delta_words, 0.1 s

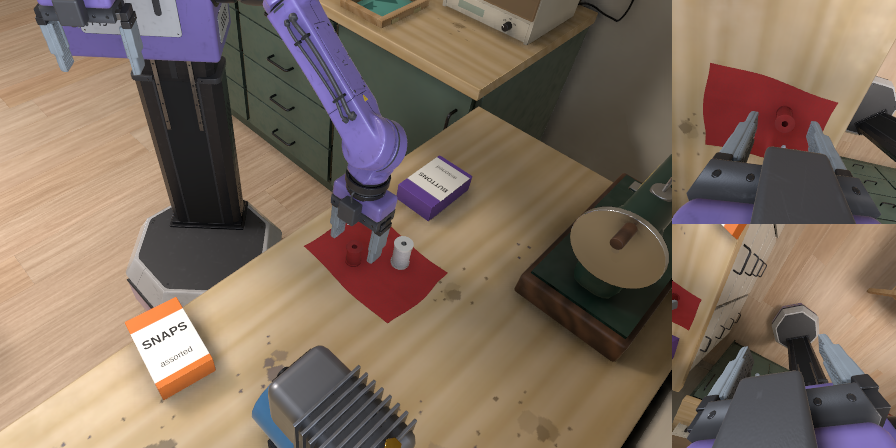R -325 441 685, 0 100 0, -100 0 2, 94. L 64 704 573, -6 100 -6, -75 0 66, 71. Camera 763, 3 75 66, 100 -4 0

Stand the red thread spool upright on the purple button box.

R right 0 L down 24 away 1 tipaway 0
